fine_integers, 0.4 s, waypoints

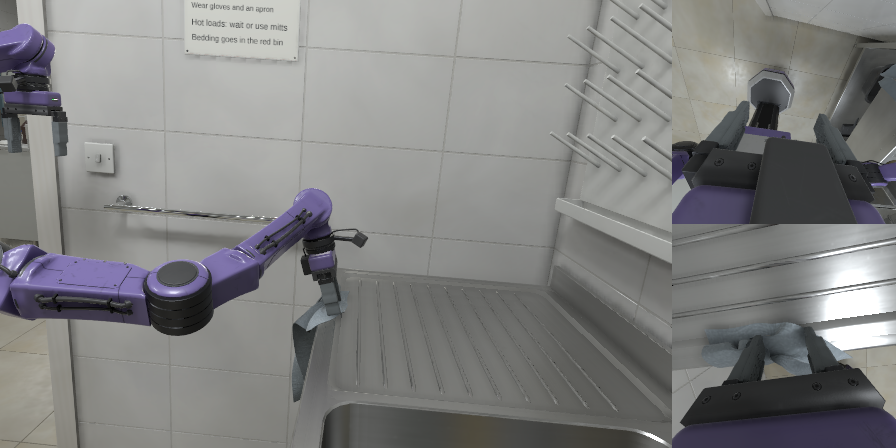R 365 -755 917, 1 -28 -96, -100 -3 0, 56. L 416 -80 1195, 0 0 -100, 0 -100 0, 94. Camera -516 -788 1302, 97 4 -23, 6 -100 7
36526,-75517,91722,21061,-20373,3056,5597,41562,-7970,119487,31406,-35,3,9400

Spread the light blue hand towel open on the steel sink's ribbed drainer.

36543,-75589,91576,21109,-20250,3078,5600,41591,-8004,119471,31407,-40,-7,9400
